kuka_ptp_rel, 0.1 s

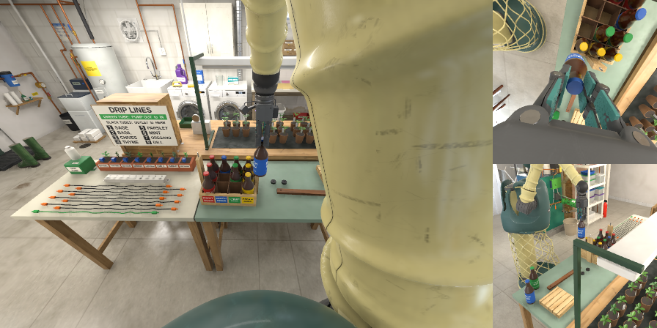R joints 161 -13 -24 116 23 -54 84, 609 -341 1189, -1 0 -100, 88 -47 -1, 26. Torso joints 655. Base. Camera 128 -38 1515, 70 -34 -62, -44 -90 0

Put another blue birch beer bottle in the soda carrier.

PTP_REL {A1 -0.71, A2 -0.48, A3 1.08, A4 -2.40, A5 0.08, A6 -1.42, A7 1.92}
GRIP(0.0)
